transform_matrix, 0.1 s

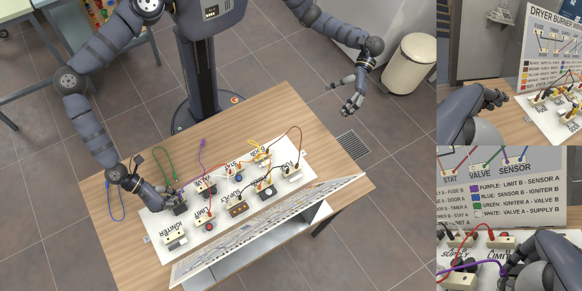R 535 -415 51, 15 73 -67, 99 -14 7, 0, tips 16 36 125, 18 58 125, 6 45 63, -10 43 56, -21 41 52. L 538 236 140, -16 -79 -59, -96 25 -9, 96, tips 15 12 123, 21 -106 124, 4 -106 125, -13 -107 122, -28 -104 102. Camera 941 -442 1131, -42 20 -89, 51 86 -4
right matrix: 0.041 0.988 0.151 0.535 0.671 -0.139 0.728 -0.415 0.740 0.072 -0.669 0.051; gripper: 0.000; thumb: 0.016 0.036 0.125; index: 0.018 0.058 0.125; middle: 0.006 0.045 0.063; ring: -0.010 0.043 0.056; little: -0.021 0.041 0.052
left matrix: -0.217 -0.964 -0.155 0.538 -0.554 0.253 -0.793 0.236 0.804 -0.087 -0.589 0.140; gripper: 0.096; thumb: 0.015 0.012 0.123; index: 0.021 -0.106 0.124; middle: 0.004 -0.106 0.125; ring: -0.013 -0.107 0.122; little: -0.028 -0.104 0.102

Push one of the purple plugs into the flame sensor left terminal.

right matrix: 0.043 0.987 0.153 0.536 0.673 -0.141 0.726 -0.414 0.738 0.072 -0.671 0.046; thumb: 0.015 0.052 0.120; index: 0.019 0.044 0.120; little: -0.022 0.041 0.052
left matrix: -0.219 -0.964 -0.154 0.539 -0.554 0.253 -0.793 0.236 0.803 -0.088 -0.589 0.139
